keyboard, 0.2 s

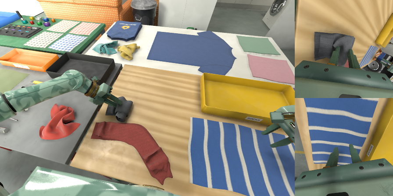R 421 423 156, 0 100 0, -14 0 99, 33. L -147 508 361, 66 75 -1, 75 -66 -1, 26. Base. Head 10 52. Camera 1405, 0 79 62, 100 0 0

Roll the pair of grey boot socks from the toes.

L> a10 r4
